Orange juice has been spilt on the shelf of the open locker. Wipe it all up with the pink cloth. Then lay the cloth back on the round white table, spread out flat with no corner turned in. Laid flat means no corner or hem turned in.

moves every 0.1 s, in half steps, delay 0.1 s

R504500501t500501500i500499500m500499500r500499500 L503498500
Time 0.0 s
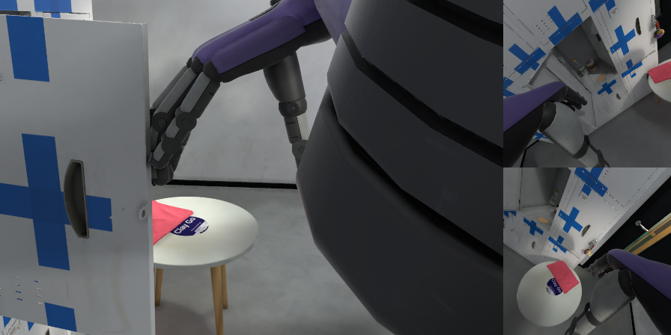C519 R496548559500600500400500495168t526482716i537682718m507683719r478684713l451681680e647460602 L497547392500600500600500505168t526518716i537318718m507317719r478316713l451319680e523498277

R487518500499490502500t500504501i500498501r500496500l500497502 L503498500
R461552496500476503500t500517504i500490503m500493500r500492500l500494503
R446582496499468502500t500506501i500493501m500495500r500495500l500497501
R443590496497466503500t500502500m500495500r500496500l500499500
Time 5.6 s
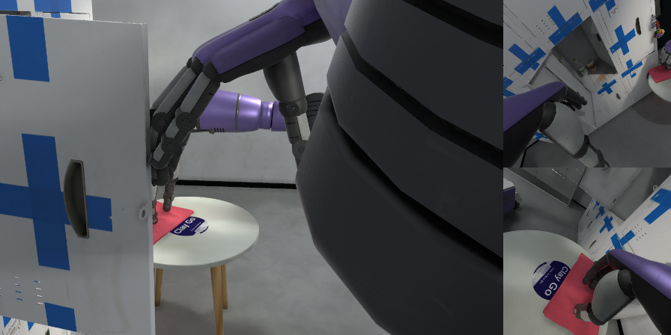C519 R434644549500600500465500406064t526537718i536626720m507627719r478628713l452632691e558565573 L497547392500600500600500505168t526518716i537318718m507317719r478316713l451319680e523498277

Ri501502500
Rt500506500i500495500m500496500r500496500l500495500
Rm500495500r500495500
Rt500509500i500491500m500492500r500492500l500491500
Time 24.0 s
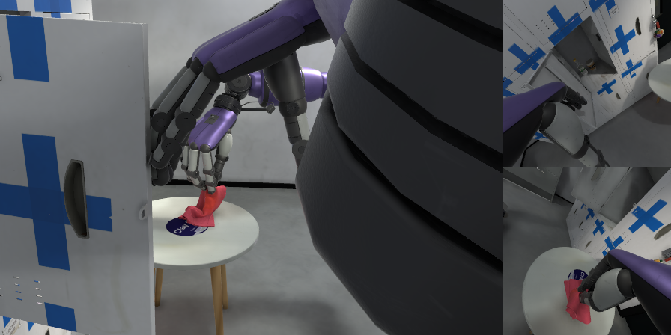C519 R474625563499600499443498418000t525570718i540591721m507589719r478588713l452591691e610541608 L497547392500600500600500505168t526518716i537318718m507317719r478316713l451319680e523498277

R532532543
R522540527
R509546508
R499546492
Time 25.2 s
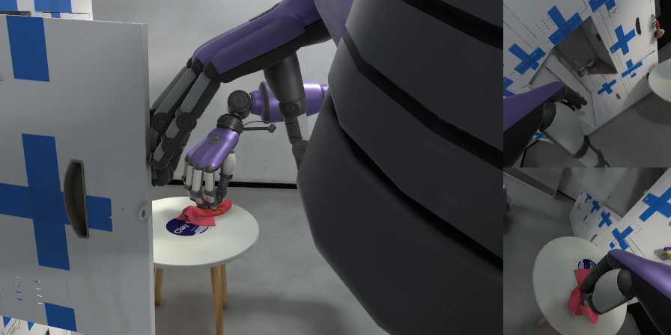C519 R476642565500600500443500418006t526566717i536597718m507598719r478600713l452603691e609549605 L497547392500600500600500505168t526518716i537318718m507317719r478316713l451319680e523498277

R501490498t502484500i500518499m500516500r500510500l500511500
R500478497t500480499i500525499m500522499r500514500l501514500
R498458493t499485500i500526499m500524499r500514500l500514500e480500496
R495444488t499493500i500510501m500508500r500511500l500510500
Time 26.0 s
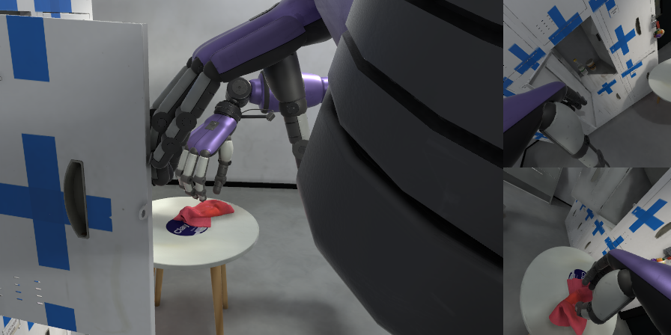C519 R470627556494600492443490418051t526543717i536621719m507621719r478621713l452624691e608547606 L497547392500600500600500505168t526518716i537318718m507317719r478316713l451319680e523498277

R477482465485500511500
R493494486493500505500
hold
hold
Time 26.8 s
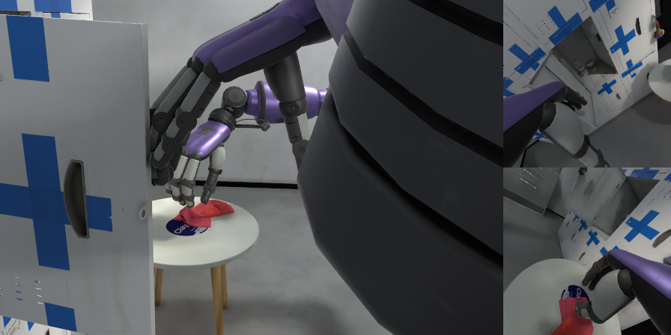C519 R462632539489598482444479420050t526544717i536620719m507620719r478621713l452624691e604559600 L497548392500600500600500505168t526518716i537318718m507317719r478316713l451319680e523498277

R491542461
R499548486
R500540494
R501526490
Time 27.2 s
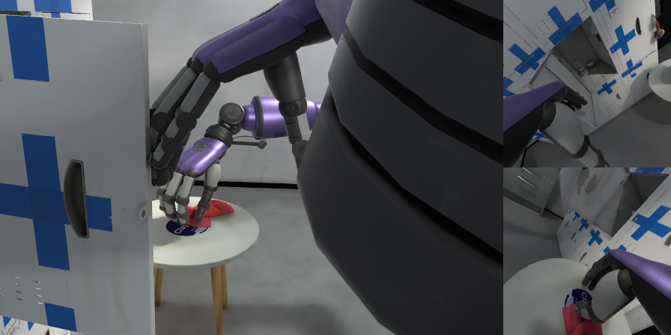C519 R461641534487597480444476421050t526544717i536620719m507620719r478621713l452624691e603566597 L497547392500600500600500505168t526518716i537318718m507317719r478316713l451319680e523498277

R501508472
R499506452
R498506443
R497504442t501499501
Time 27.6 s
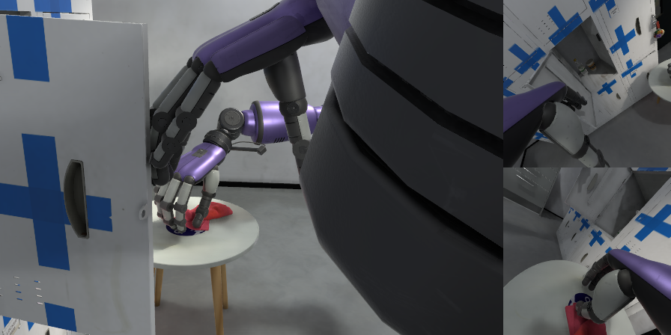C519 R460642526487597481444477421049t525545717i536620719m507620719r478621713l452624691e601568595 L497547392500600500600500505168t526518716i537318718m507317719r478316713l451319680e523498277

R497504442
R498504441t502499501
R499504442e477528478
R498504446t503499500e477526478
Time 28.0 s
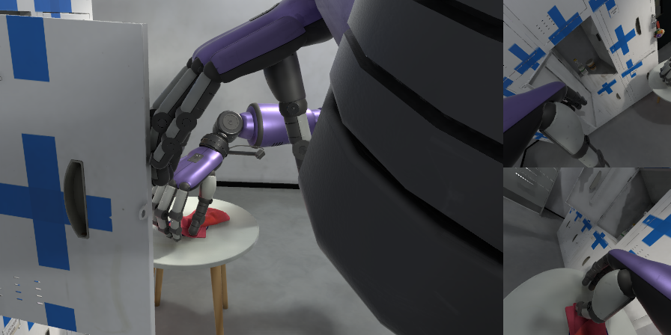C519 R459642514488598482444478420050t525544718i536620719m507620719r478621713l452624691e597570593 L497547392500600500600500505168t526518716i537318718m507317719r478316713l451319680e523498277

R499506465t503499500
hold
hold
hold
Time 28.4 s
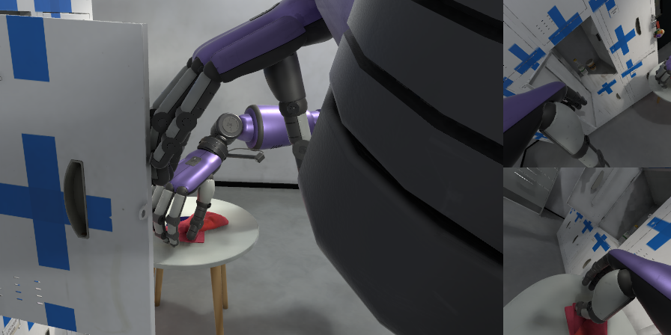C519 R458642509487597481444477420050t526544718i536620719m507620719r478621713l452624691e597571592 L497547392500600500600500505168t526518716i537318718m507317719r478316713l451319680e523498277

hold
R504484498
R506460502
R506434518
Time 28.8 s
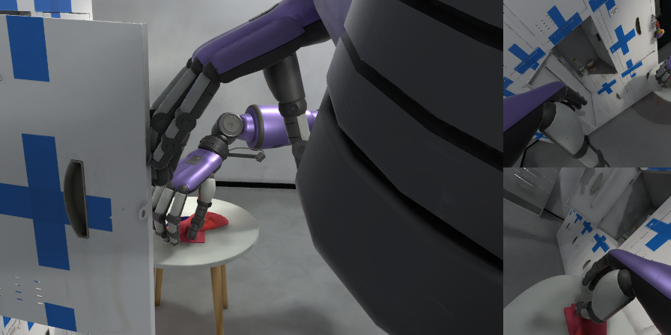C519 R459638509486597480444476421051t528543718i536620719m507620719r478621713l452624691e597569593 L497547392500600500600500505168t526518716i537318718m507317719r478316713l451319680e523498277

R508422533t499500500
R517430545498504499500
R522444555500510497500
R528464569501518496500
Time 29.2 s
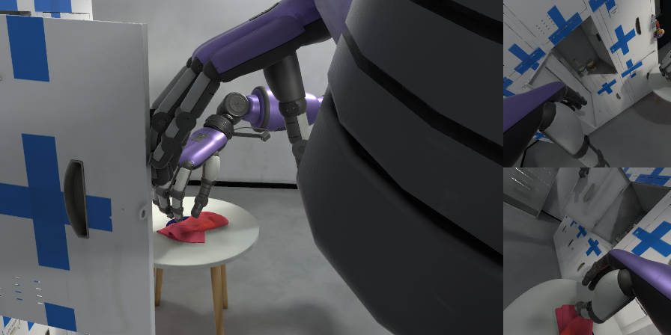C519 R461623518485597481441476423051t527543718i536620719m507620719r478621713l452624691e603559600 L497547392500600500600500505168t526518716i537318718m507317719r478316713l451319680e523498277

R533478578501524496500e541436535
R538490585501526496500e547426534
R540494586502528494500e542414531
R536498578504526493500e527412523
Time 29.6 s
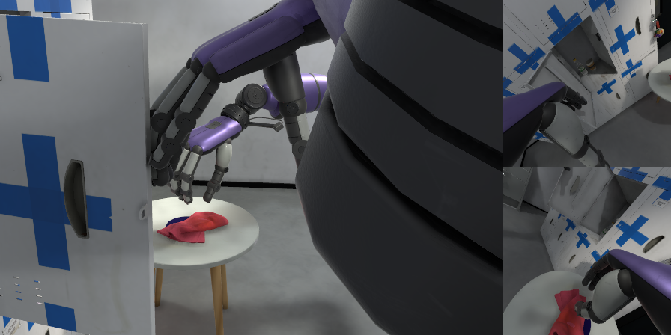C519 R468620535482597484426476437051t527543718i536620719m507620719r478621713l452624691e616536610 L497547392500600500600500505168t526518716i537318718m507317719r478316713l451319680e523498277

R536498569504520493500
R535498564504518493500
R535494561505518494500
R533492557504518495500e503444500 Le500514494
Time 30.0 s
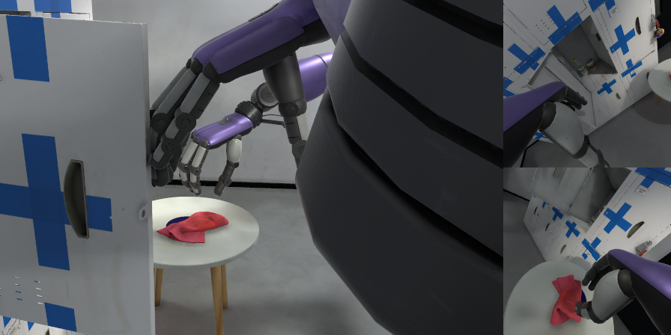C519 R473620549482598489416479450051t527543718i536620719m507620719r478621713l452624691e617503613 L497547392500600500600500505168t526518716i537318718m507317719r478316713l451319680e523498277

R530490554502516494500e513476500
R528494550502516494500t499501500e508486499
R528496553504518493500e504484498
R529498556502518494500
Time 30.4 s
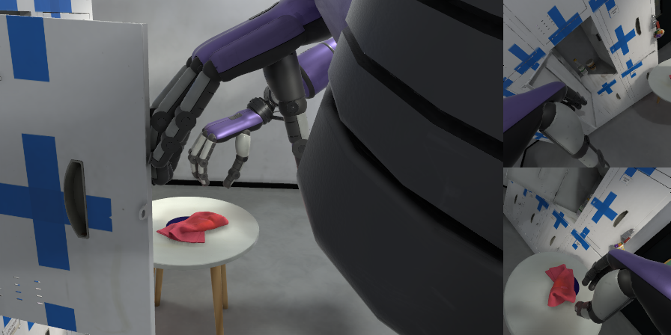C519 R479619562481598492409480465050t526544718i536620719m507620719r478621713l452624691e621487611 L497547392500600500600500505168t526518716i537318718m507317719r478316713l451319680e523498277

R519496540502512494500
R511500512
hold
hold
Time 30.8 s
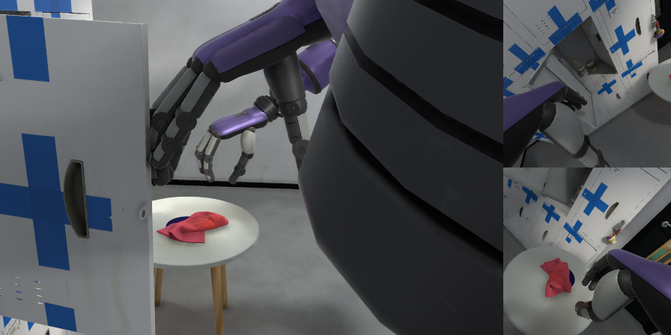C519 R481619568483598494406482470050t526544718i536620719m507620719r478621713l452624691e620481610 L497547392500600500600500505168t526518716i537318718m507317719r478316713l451319680e523498277

R490514463499492504500
R477528425497486510500
R473540409497484510500
R472532413496486515500
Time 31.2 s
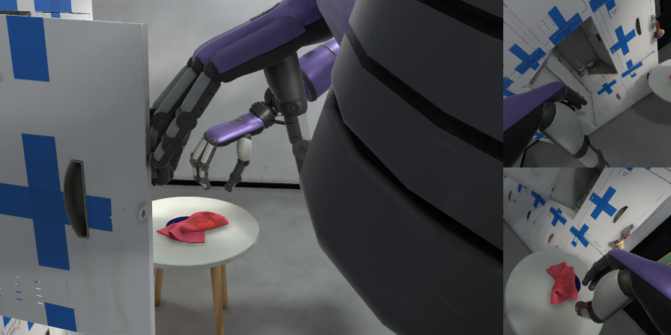C519 R477624555481598491410479463050t526544718i536620719m507620719r478621713l452624691e619497612 L497548392500600500600500505168t526518716i537318718m507317719r478316713l451319680e523498277

R474530413494486516500
R474536423494488516500
R483546446494492513500
R495552472
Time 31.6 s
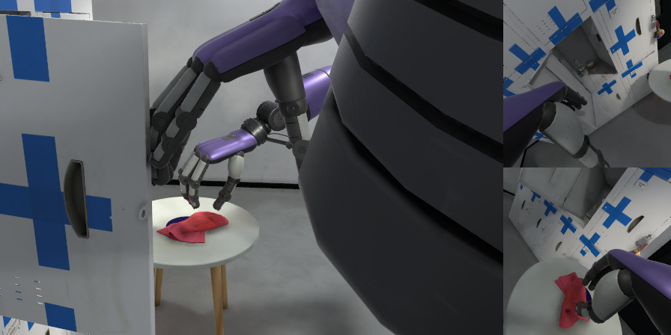C519 R471633539475596487415472455050t526544718i536620719m507620719r478621713l452624691e619523612 L497547392500600500600500505168t526518716i537318718m507317719r478316713l451319680e523498276

R501542490
R503530500
R500516521
R499506541t500499500
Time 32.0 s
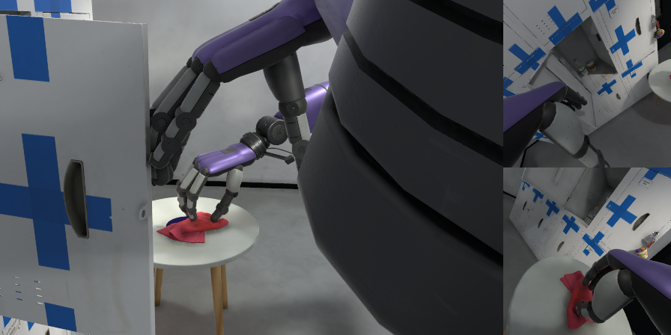C519 R470639540473595486416469455047t527546717i536620719m507620719r478621713l452624691e619529612 L497547392500600500600500505168t526518716i537318718m507317719r478316713l451319680e523498277

R499506554t499497500
R501506558t498495501
R502504562t498494501
R505504565501500498500t498493501
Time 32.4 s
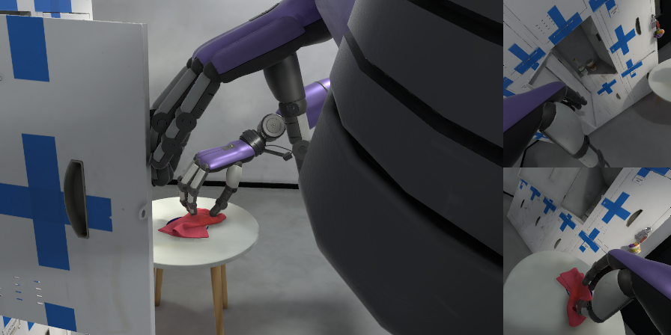C519 R469639551472595485416469456046t528548717i536620719m507620719r478621713l452624691e620526612 L497547392500600500600500505168t526518716i537318718m507317719r478316713l451319680e523498277

R507502563t497493501
R507502563500500500500t497492501
R505504565
R507506563t497493501
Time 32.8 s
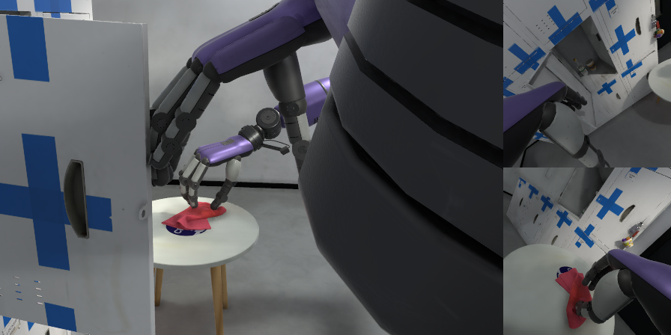C519 R468639563473595485416469455049t527545717i536620719m507620719r478621713l452624691e623530612 L497547392500600500600500505168t526518716i537318718m507317719r478316713l451319680e523498276

R506504560
R505504559
R502504559e496542492
R502504557t497494501e491538492
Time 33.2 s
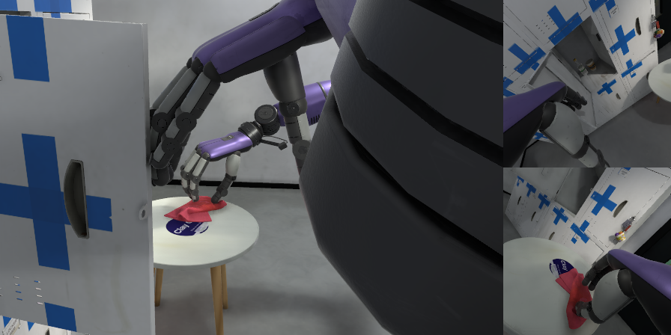C519 R467639575473595485416469455050t527544717i536620719m507620719r478621713l452624691e626535611 L497547392500600500600500505168t526518716i537318718m507317719r478316713l451319680e523498276

R505490541
R506470524502500501500
R508448506503494497500
R508430496505486494500t500501500
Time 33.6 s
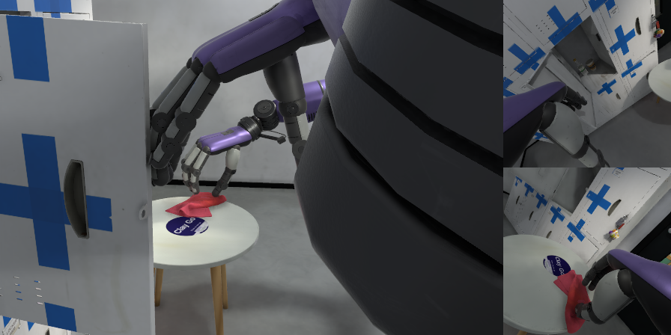C519 R467634581473595484417469454056t524538718i536620719m507620719r478621713l452624691e626534611 L497547392500600500600500505168t526518716i537318718m507317719r478316713l451319680e523498277

R506422492506480492500t502504499e469488500
R509424489505478491500t502505499e468520494
R508444494504482493500e470530493
R507470498e480530493
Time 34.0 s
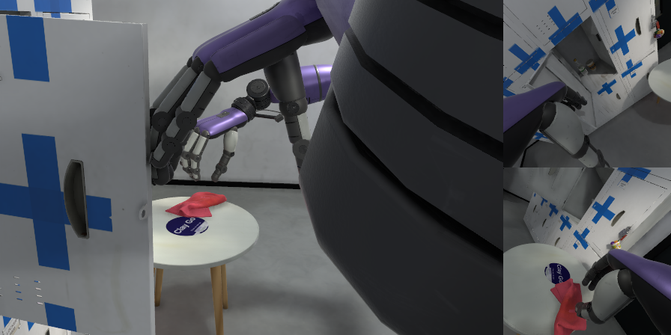C519 R467620579481597485423476441051t526543717i536620719m507620719r478621713l452624691e622530612 L497547392500600500600500505168t526518716i537318718m507317719r478316713l451319680e523498277

hold
hold
hold
hold
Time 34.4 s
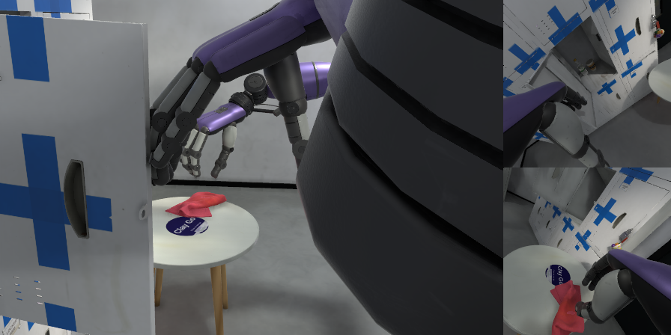C519 R467619579482597485423476440051t526543717i536620719m507620719r478621713l452624691e621531612 L497547392500600500600500505168t526518716i537318718m507317719r478316713l451319680e523498277

R505502494503514497500l500501500
R500506484504528493500t501499500i500501500m500501500r500501500e479432506
R497506479505532494500
R492498485507532501500
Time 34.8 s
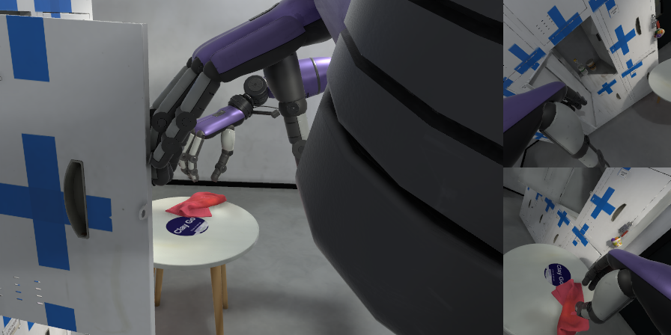C519 R465621577486598490413483453052t526543717i536621719m507621719r478622713l452625691e618517613 L497547392500600500600500505168t526518716i537318718m507317719r478316713l451319680e523498277

R493506481506528502500m500501500l500501500
R488506480503524503500
R488502480503522503500t500499500i500501500m500501500r500501500l500501500
R490504481504524501500
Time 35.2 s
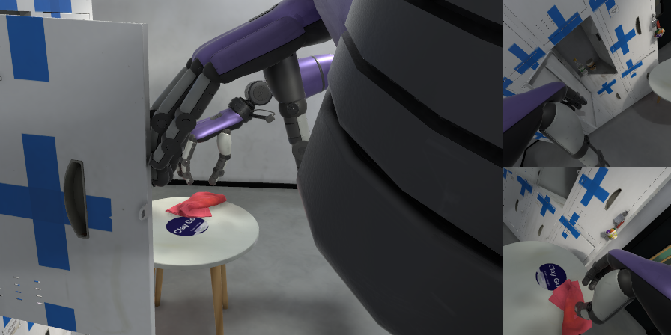C519 R463624573487599496405486472053t527542717i536621719m507622719r478623713l452626691e618518613 L497547392500600500600500505168t526518716i537318718m507317719r478316713l451319680e523498277

R488506480504528498500
R488510480504530498500i500501500m500501500l500501500
R485510477504530498500
R485510477507532498500t500499500m500501500r500501500l500501500
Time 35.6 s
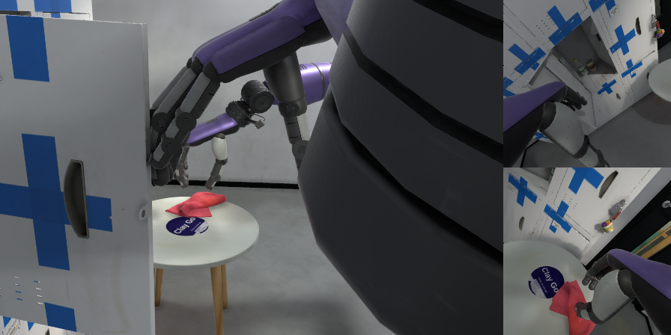C519 R460626569490599501401490494055t526542717i536623719m507623719r478623713l452627691e616532611 L497547392500600500600500505168t526518716i537318718m507317719r478316713l451319680e523498277

R484508479507532495500
R484510476507532495500t500498500i500501500m500501500r500501500l500501500
R484510476507532495500t500499500
R485514477507530495500
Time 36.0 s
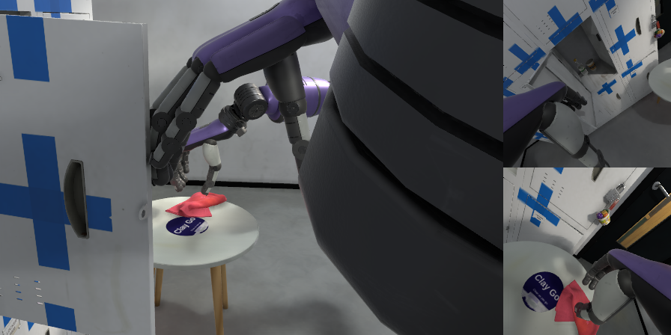C519 R457629565495600506402494521057t526540717i536624719m507624719r478624713l452628691e608553604 L497547392500600500600500505168t526518716i537318718m507317719r478316713l451319680e523498277

R486522480505526494500
R490534484504518495500
R495548490504508498500
R500552497
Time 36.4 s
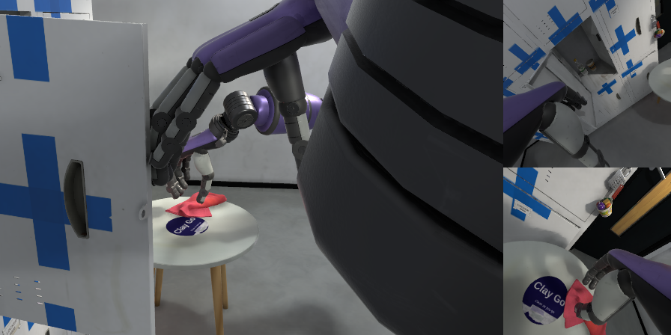C519 R455636562499600509407496535058t526540717i536624719m507624719r478625713l452628691e601566596 L497547392500600500600500505168t526518716i537318718m507317719r478316713l451319680e523498277

R501546498
R503530505
R509514518
R511504530
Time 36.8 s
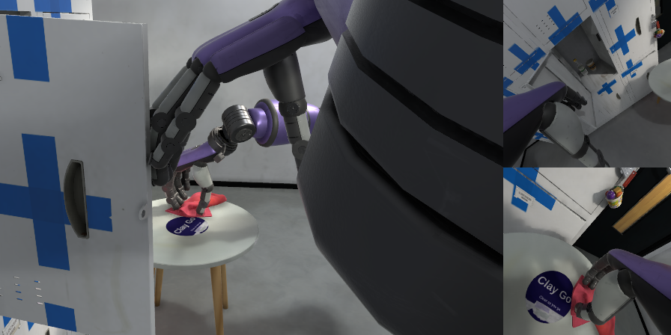C519 R455643563499599510406496535058t527540717i536624719m507624719r478625713l452628691e602568595 L497547392500600500600500505168t526518716i537318718m507317719r478316713l451319680e523498277

R515506539
R516504543
R517504545t498499501
R517504545
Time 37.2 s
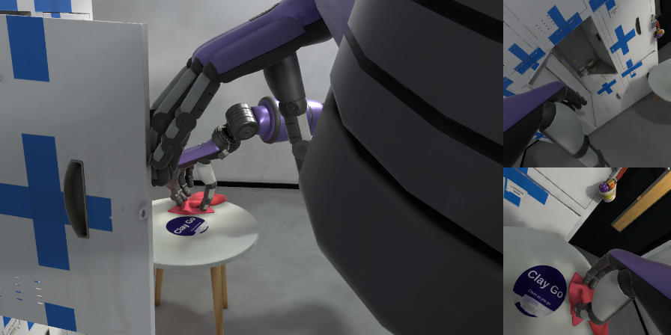C519 R458644571499600509406496534057t527541717i536624719m507624719r478625713l452628691e606563599 L497547392500600500600500505168t526518716i537318718m507317719r478316713l451319680e523498276

R517504545
R518506547
R518506547t497498500
R516506537
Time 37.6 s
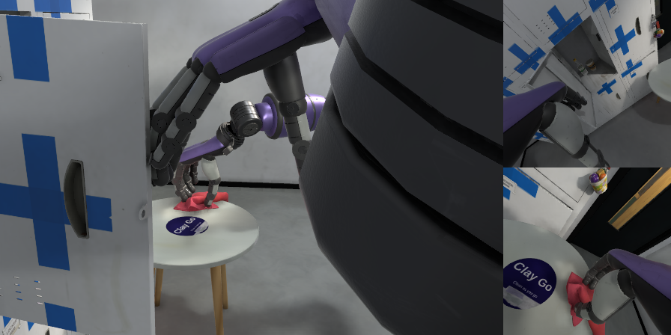C519 R460644580499600509406496535057t527541718i536624719m507624719r478625713l452628691e611557602 L497547392500600500600500505168t526518716i537318718m507317719r478316713l451319680e523498276

R509506521
hold
hold
hold
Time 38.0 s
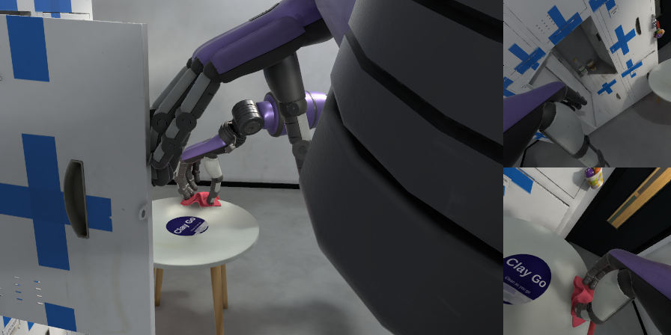C519 R461644583499600509406496535058t526540718i536624719m507624719r478625713l452628691e611556603 L497547392500600500600500505168t526518716i537318718m507317719r478316713l451319680e523498277

hold
hold
Rt499499500
hold
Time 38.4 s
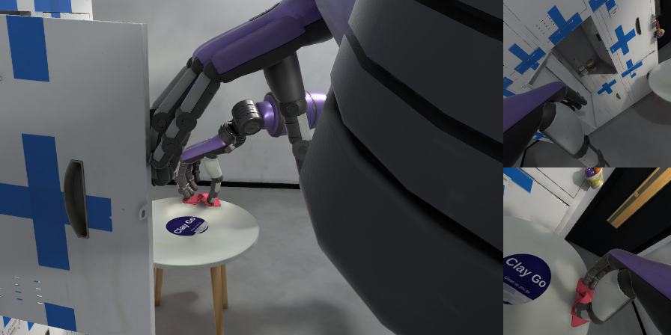C519 R461644583499600509406496535058t526540718i536624719m507624719r478625713l452628691e611556603 L497547392500600500600500505168t526518716i537318718m507317719r478316713l451319680e523498277

hold
Rt500499500
hold
hold
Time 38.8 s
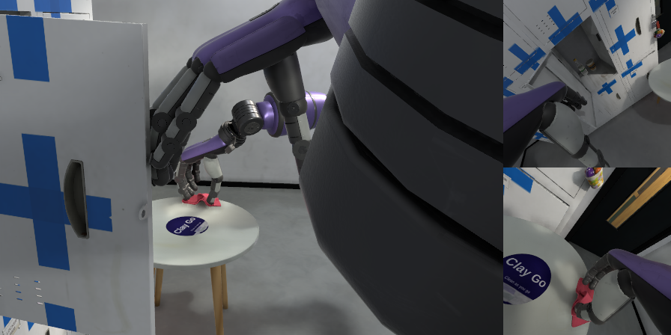C519 R461644583499600509406496535058t526540717i536624719m507624719r478625713l452628691e611556603 L497547392500600500600500505168t526518716i537318718m507317719r478316713l451319680e523498277

hold
hold
hold
hold
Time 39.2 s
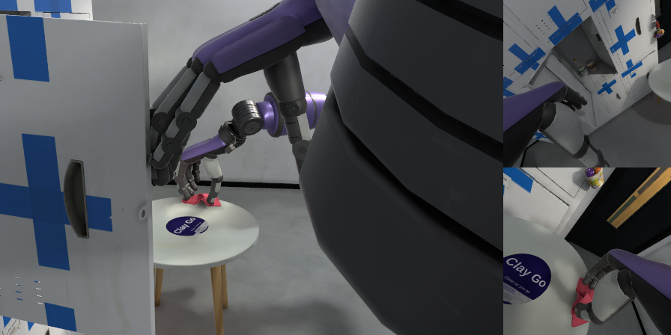C519 R461644583499600510406496535058t526540717i536624719m507624719r478625713l452628691e611556603 L497547392500600500600500505168t526518716i537318718m507317719r478316713l451319680e523498277

hold
hold
hold
hold
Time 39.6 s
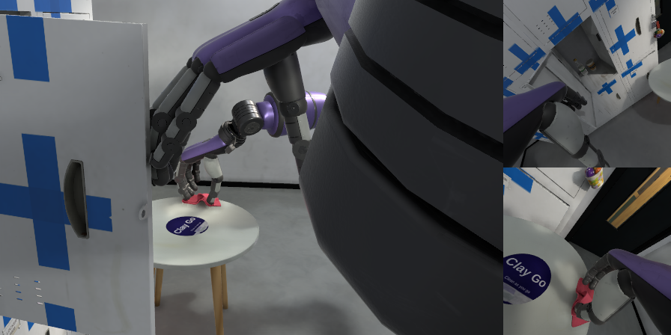C519 R461644583499600510406496535058t526540717i536624719m507624719r478625713l452628691e611556603 L497547392500600500600500505168t526518716i537318718m507317719r478316713l451319680e523498277

Rt500499501
hold
hold
Rt501499500
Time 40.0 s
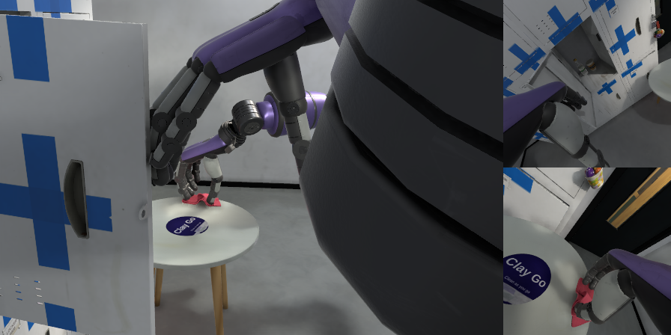C519 R461644583499600510406496535058t526540718i536624719m507624719r478625713l452628691e611556603 L497547392500600500600500505168t526518716i537318718m507317719r478316713l451319680e523498277

hold
hold
hold
hold
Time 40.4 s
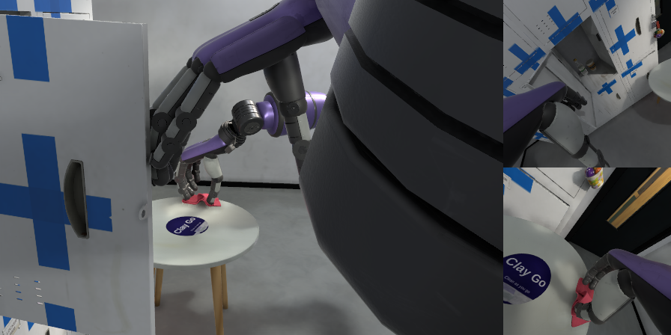C519 R461644583500600510406496535058t526540718i536624719m507624719r478625713l452628691e611556603 L497547392500600500600500505168t526518716i537318718m507317719r478316713l451319680e523498277

hold
hold
hold
hold
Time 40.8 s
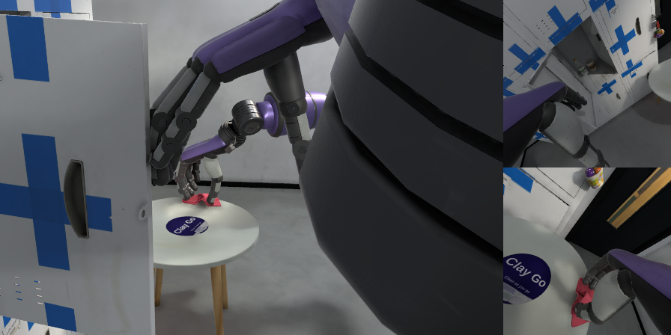C519 R461644583500600510406496535058t526540718i536624719m507624719r478625713l452628691e611556603 L497547392500600500600500505168t526518716i537318718m507317719r478316713l451319680e523498277

R504504501
hold
hold
hold
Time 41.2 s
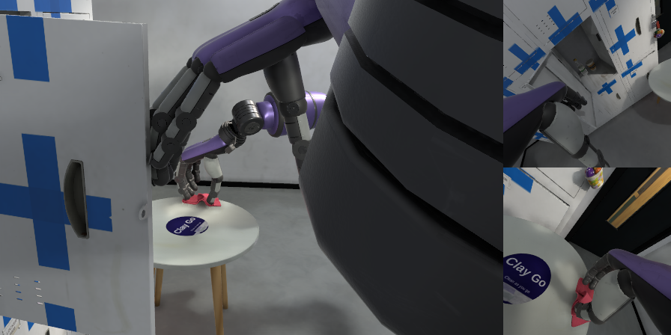C519 R461644583499600510406496535058t526540718i536624719m507624719r478625713l452628691e611556603 L497547392500600500600500505168t526518716i537318718m507317719r478316713l451319680e523498277

hold
hold
hold
hold
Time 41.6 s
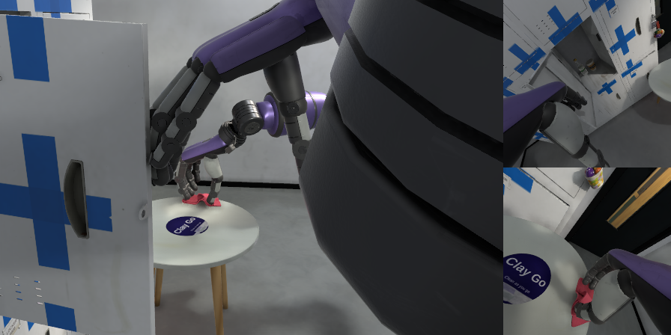C519 R461644583499600510406496535058t526540718i536624719m507624719r478625713l452628691e611556603 L497547392500600500600500505168t526518716i537318718m507317719r478316713l451319680e523498277

hold
hold
hold
hold
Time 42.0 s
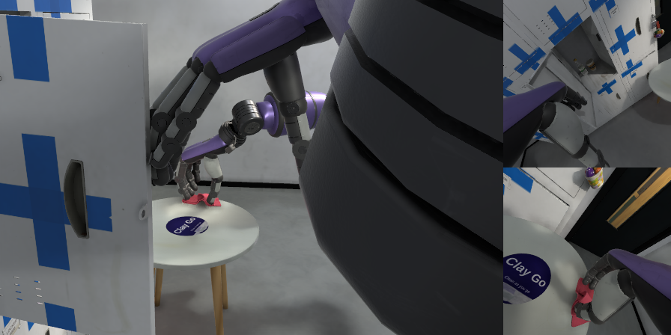C519 R461644583499600510406496535058t526540718i536624719m507624719r478625713l452628691e611556603 L497547392500600500600500505168t526518716i537318718m507317719r478316713l451319680e523498277

hold
R500504482t500495500i500503500m500503500r500503500l500504500
R496506465t500493500i500504500m500504500r500505500l500505500e476540479
R495504454t501491500i500505500m500505500r500505500l500505500
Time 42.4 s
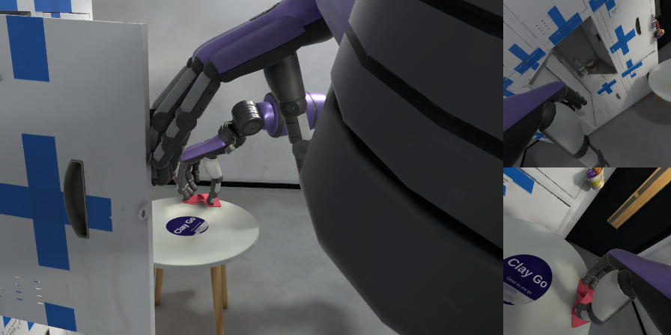C519 R460644580499600510406496535063t524537717i536626719m507627719r478628713l452631691e610558602 L497547392500600500600500505168t526518716i537318718m507317719r478316713l451319680e523498277

R493504452t503492500l500503500
R492504451t504493500i500504500m500503500r500503500l500503500
R490504447t504494500m500503499r500503500l500503500
R490504444t504496501m500502500
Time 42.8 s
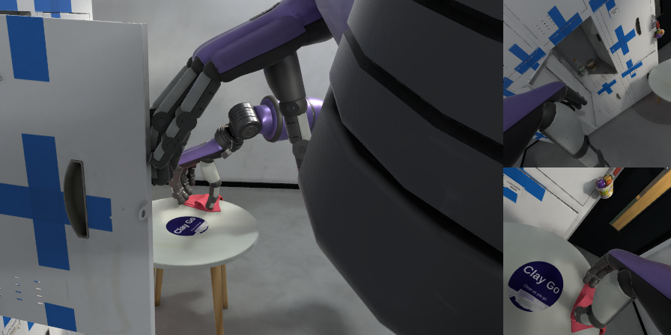C519 R458644570499599510406496535076t525529717i536631719m507631719r478632713l452636691e606564598 L497547392500600500600500505168t526518716i537318718m507317719r478316713l451319680e523498277

R491504440t504497501i500501500m500502500r500502500l500502500
R489504438
R489504438t505499501i500501500m500501500
R488504440i500501500
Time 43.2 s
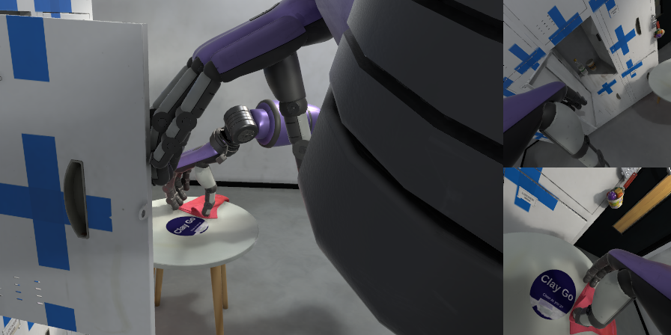C519 R456644557500599510406496535080t526527718i537632719m507633719r478634713l452637691e600572593 L497547392500600500600500505168t526518716i537318718m507317719r478316713l451319680e523498277

R489506438i500502500m500501500r500501500l500501500e461540462
R489506438t504500500i500501500
R489506438t504499500i500502500m500502500r500502500l500502500
R488506440t504499500
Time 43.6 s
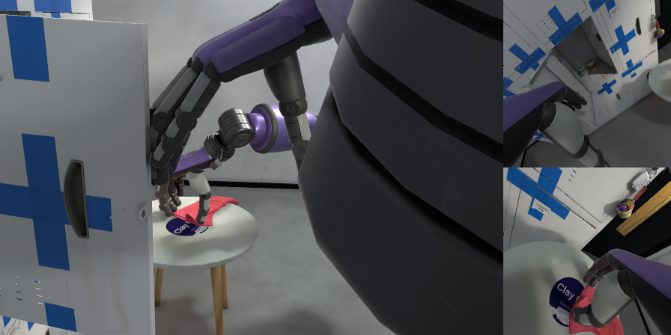C519 R453644545500599510406496535081t526527718i537634719m507634719r478635713l452639691e594578587 L497547392500600500600500505168t526518716i537318718m507317719r478316713l451319680e523498277

R489504438t504498500i500503500m500503500r500503500l500503500
R489504438t504498500
R489504438t504496500i500503500m500503500r500503500l500503500
R489504438
